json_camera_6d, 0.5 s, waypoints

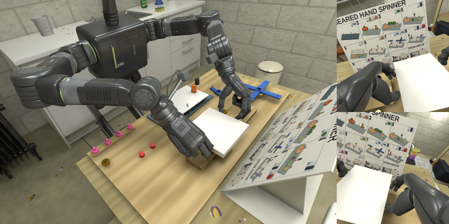R 89 96 540, 34 51 79, 62 51 -60, 40, tips 15 19 125, 24 74 125, 6 75 125, -10 41 66, -21 39 60. L 211 7 632, -19 90 39, -82 -37 45, 40, tips 15 -19 124, 24 -74 125, 6 -74 125, -10 -40 66, -21 -39 60. Base. Camera 519, -8 -77 -64
{"right": {"position": [0.089, 0.096, 0.540], "rotation": [0.710, -0.690, 0.141, 0.618, 0.514, -0.596], "gripper": 0.040, "thumb": [0.015, 0.019, 0.125], "index": [0.024, 0.074, 0.125], "middle": [0.006, 0.075, 0.125], "ring": [-0.010, 0.041, 0.066], "little": [-0.021, 0.039, 0.060]}, "left": {"position": [0.211, 0.007, 0.632], "rotation": [-0.546, 0.231, -0.805, -0.815, -0.368, 0.447], "gripper": 0.040, "thumb": [0.015, -0.019, 0.124], "index": [0.024, -0.074, 0.125], "middle": [0.006, -0.074, 0.125], "ring": [-0.010, -0.040, 0.066], "little": [-0.021, -0.039, 0.060]}, "base": [0.000, 0.000, 0.000]}

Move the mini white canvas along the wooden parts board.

{"right": {"position": [0.062, 0.144, 0.541], "rotation": [0.710, -0.691, 0.140, 0.618, 0.514, -0.595], "gripper": 0.040, "thumb": [0.017, 0.019, 0.124], "index": [0.024, 0.073, 0.125], "middle": [0.006, 0.075, 0.125], "ring": [-0.010, 0.041, 0.066], "little": [-0.021, 0.039, 0.060]}, "left": {"position": [0.179, 0.059, 0.629], "rotation": [-0.550, 0.223, -0.805, -0.811, -0.374, 0.451], "gripper": 0.036, "thumb": [0.016, -0.024, 0.124], "index": [0.024, -0.073, 0.126], "middle": [0.006, -0.071, 0.125], "ring": [-0.010, -0.040, 0.065], "little": [-0.021, -0.039, 0.059]}, "base": [0.000, 0.000, 0.000]}
